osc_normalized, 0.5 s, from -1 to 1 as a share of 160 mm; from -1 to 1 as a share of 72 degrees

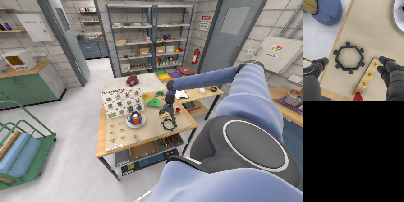R 494 -599 981, 1 0 -100, 100 -3 1, 144, tips 0 -84 177, 15 83 178, -15 82 178. Base. Camera 117 -67 1745, 57 -50 -65, -66 -75 0

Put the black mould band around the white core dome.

[-0.098, -0.059, -0.315, 0.002, -0.003, 0.011, -0.88, 0.000, 0.000, 0.000, 0.000, 0.000, 0.000, 0.000, 0.000, 0.000, 0.000, 0.000, 0.000]
